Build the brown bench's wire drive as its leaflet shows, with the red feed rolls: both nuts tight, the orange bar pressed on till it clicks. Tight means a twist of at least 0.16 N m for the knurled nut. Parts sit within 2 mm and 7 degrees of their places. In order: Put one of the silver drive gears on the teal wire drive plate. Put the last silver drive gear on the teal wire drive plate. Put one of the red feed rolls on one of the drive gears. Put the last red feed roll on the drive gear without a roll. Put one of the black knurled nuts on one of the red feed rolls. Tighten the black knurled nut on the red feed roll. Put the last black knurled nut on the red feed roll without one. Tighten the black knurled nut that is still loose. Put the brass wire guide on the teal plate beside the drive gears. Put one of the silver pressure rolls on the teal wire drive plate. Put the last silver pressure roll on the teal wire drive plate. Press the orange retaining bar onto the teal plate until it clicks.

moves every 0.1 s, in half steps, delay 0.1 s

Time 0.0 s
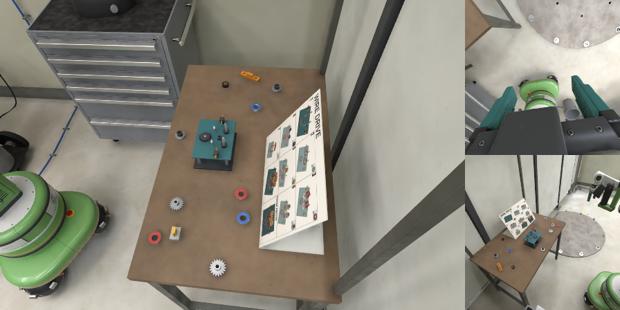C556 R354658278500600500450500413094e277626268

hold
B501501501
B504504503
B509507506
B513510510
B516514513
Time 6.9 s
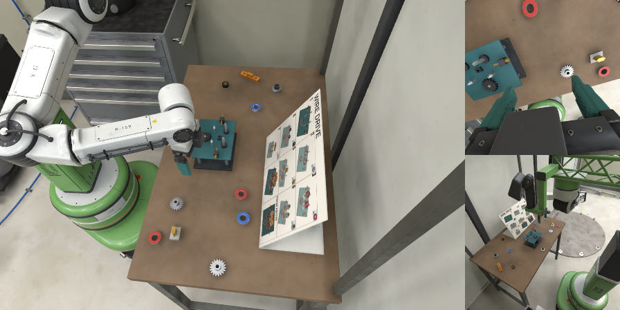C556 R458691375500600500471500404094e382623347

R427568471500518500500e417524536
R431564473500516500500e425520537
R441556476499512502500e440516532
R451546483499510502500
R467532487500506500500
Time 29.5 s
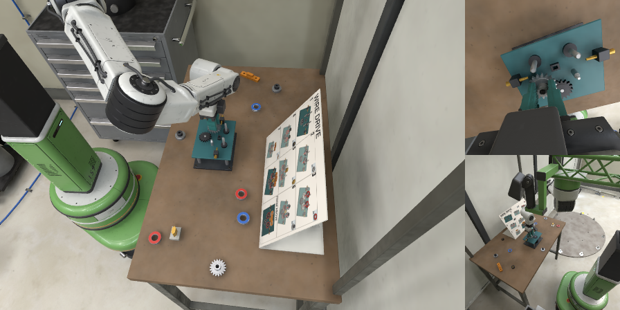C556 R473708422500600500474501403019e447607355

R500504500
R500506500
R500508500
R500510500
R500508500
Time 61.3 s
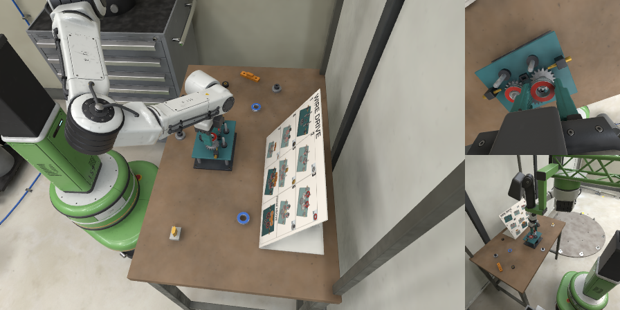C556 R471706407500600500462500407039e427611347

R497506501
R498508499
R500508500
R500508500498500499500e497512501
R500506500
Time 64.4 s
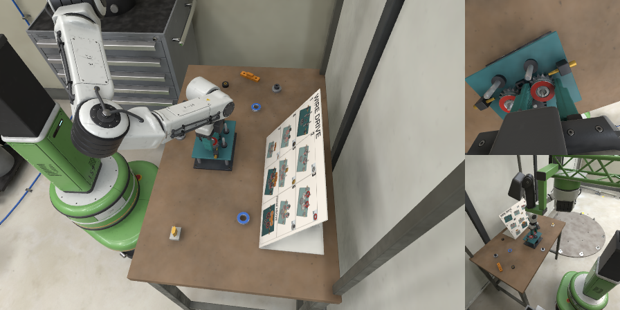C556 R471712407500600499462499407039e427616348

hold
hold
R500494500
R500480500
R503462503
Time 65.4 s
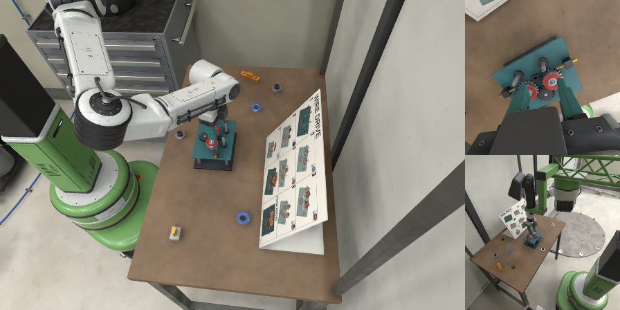C556 R478700411502600499458500409048e433610349

R592500562497526492505
R590506560495528491505
R589514557495528491505
R590528549495530491505e570536568
R592538539493530491500e562540572
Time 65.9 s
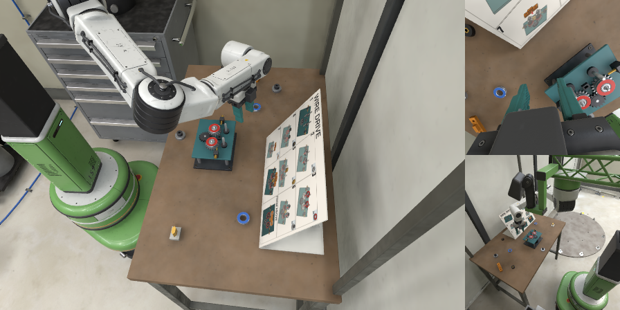C556 R502700427507600493437499422051e457617364

R595542531493530491497
R598542524493530491500
R598544519492530493500
R596542519492528493500
R594540518492524493500
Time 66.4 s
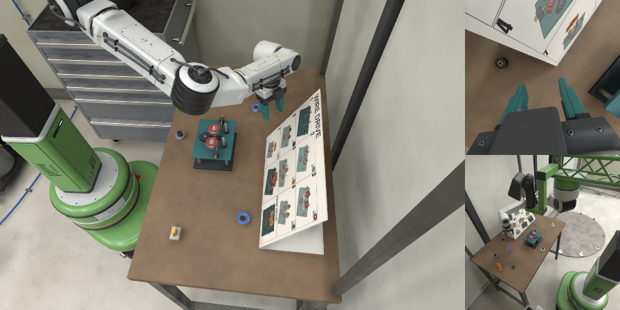C556 R528711435510598484418499443050e473626384

R588538516493520495500
R575532512495516496500
R559524508497512497500
R543516506498506495500
R527510502499502497500
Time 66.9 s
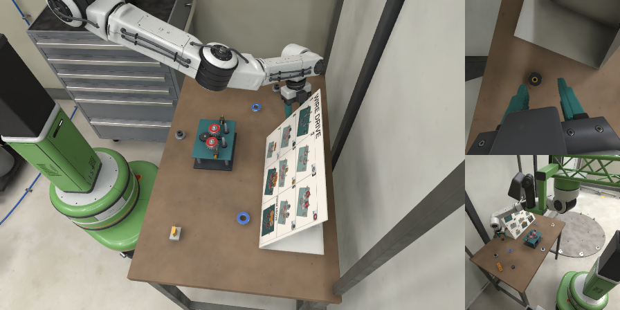C556 R549721439509597477409499459050e483630408

hold
hold
R501500498
hold
hold
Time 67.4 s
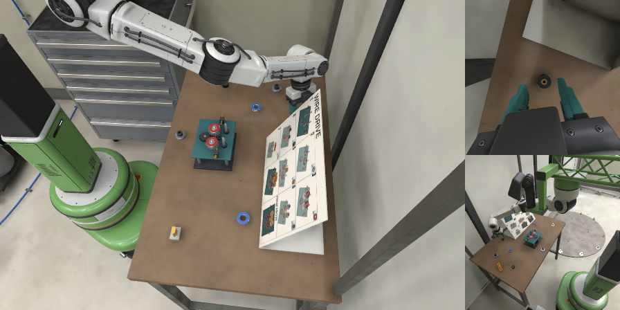C556 R552722440510597477408500460050e484631412

R500508496498502499500
R499520491
R498530493
R500534496501500498500
R501532498
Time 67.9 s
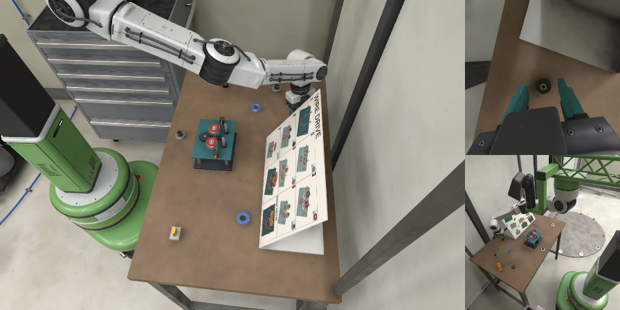C556 R552727438510597476408500461050e483633414

R499526497
R500518500
R499512502
R499506502
hold
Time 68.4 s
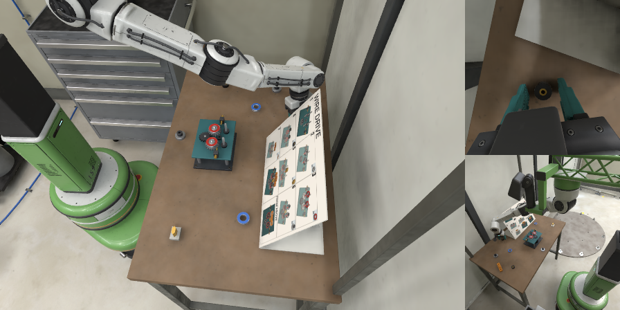C556 R552733438510597476408500461050e483636417

hold
R500500500500500500460
R501500498500500500460
R500500500500500500460
hold
R498498499500500500460
R498498499500500500465
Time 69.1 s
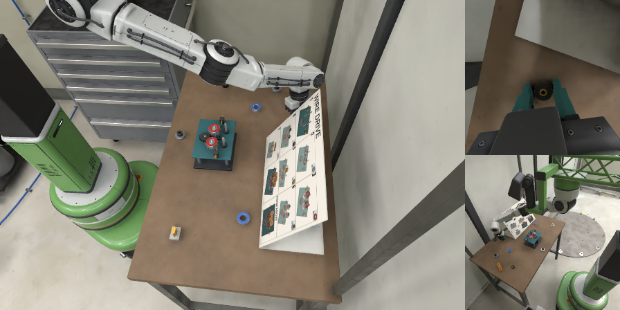C556 R552733438510597476408500461031e483636418

hold
hold
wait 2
R500484500
R500468500
R494446500500494500500
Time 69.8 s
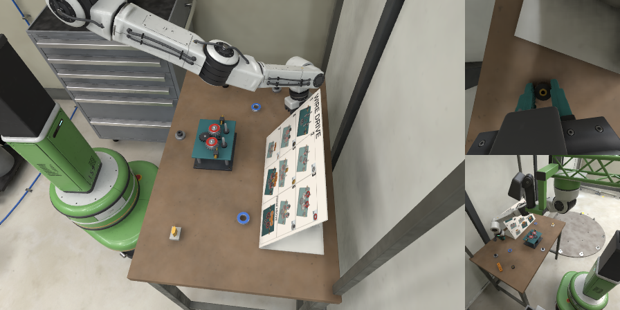C556 R552732438510597476408500461028e483636417

R481434499500486500500e494472433
R455434495500474500500
R432444492499464502500
R415452492499454502500
R407456491499448502500
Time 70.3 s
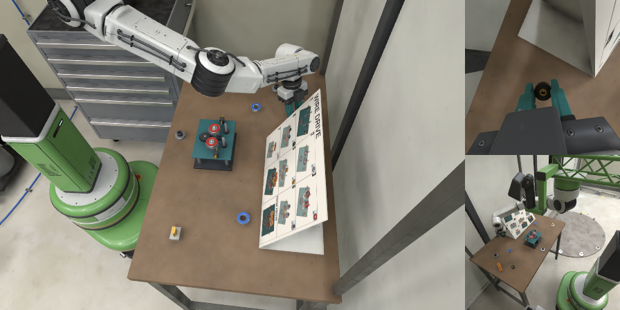C556 R544716438515596478416501445028e480628397

R404458492501444503500
R404460492501440503500
R405460495499438502500e457460429
R406460493499436502500e456454433
R406462487499436502500e452450436
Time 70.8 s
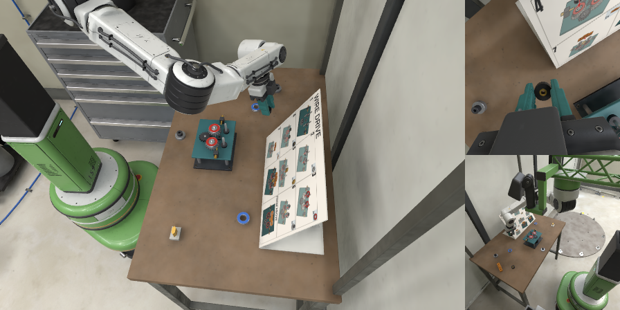C556 R519705436524596489455501411028e468617375

R406468476499436502500e444448435
R410478462499436502500
R414488446499438502500
R419494438501442503500
R423498433502446501500
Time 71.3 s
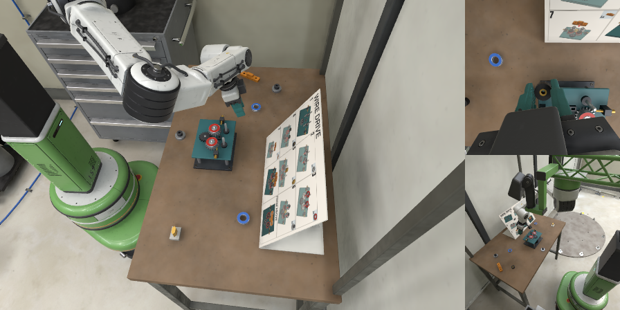C556 R494698428526597503512499401028e453603358

R426502432500452500500
R430504433500458500500
R444512446500470500500
R458522460499480502500e463486485
R475528477499490502500e481510493
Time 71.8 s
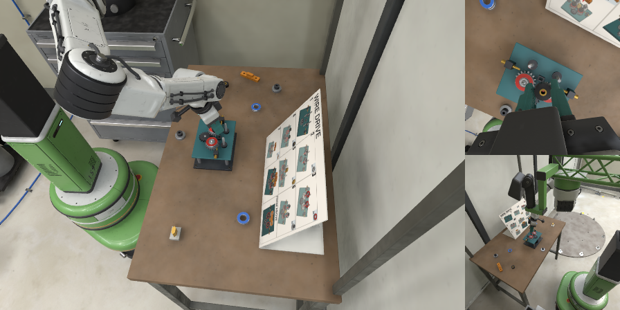C556 R475699411523596513551500414028e434587348

R487526489
R495516496
hold
hold
hold
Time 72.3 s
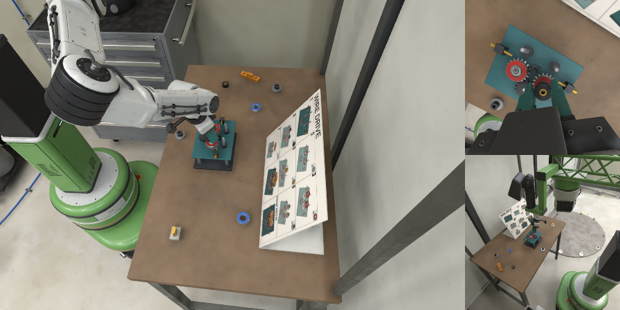C556 R472704407521597514554500416028e431590347

R502500501
R502504501
R500506500
R500506500501500498500
R500504500
R500504500
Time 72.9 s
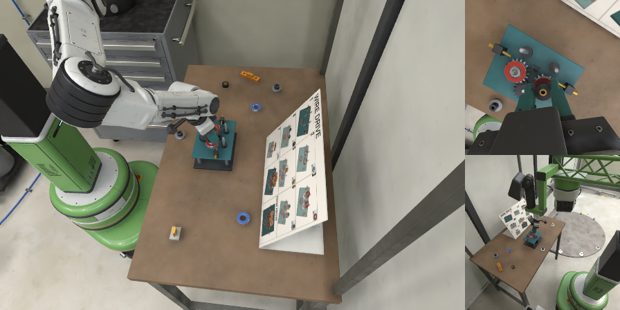C556 R472705407522596514554500416028e431591347

R500504500
R500504500
R500504500
R500506500
R500504500
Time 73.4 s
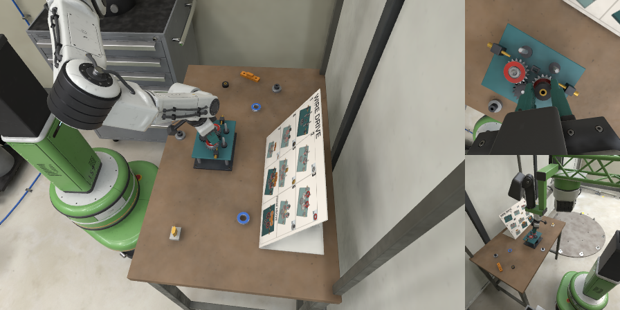C556 R472707407522597514554500416028e431592347

R500504500
hold
hold
R500500500
hold
hold
hold
R500500500500500500515
R500500500500500500510
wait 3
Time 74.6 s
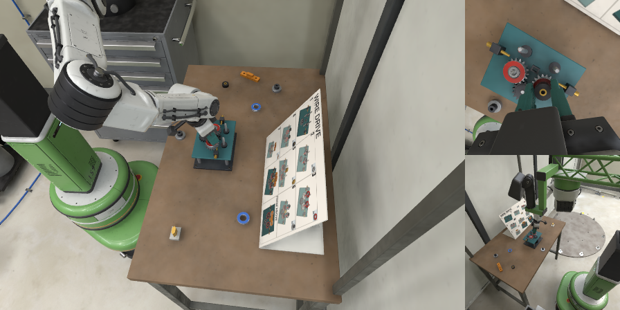C556 R472707407522596514554500416031e431592347

hold
R500500500499500504500
R498504499490500515500
R497508497483500526500
R497506497482500529500
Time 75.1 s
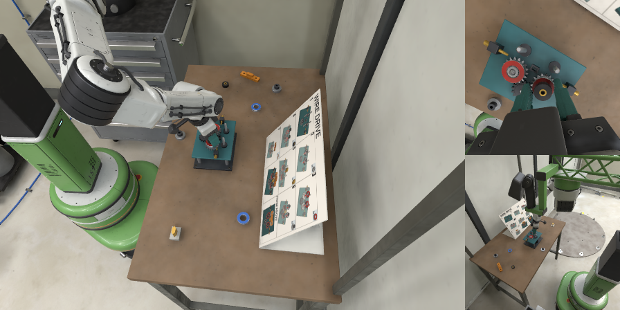C556 R472708407515598510554500416038e435592348

R497504497483500526500
R496500499490500515500
hold
hold
R500500500500500500482
hold
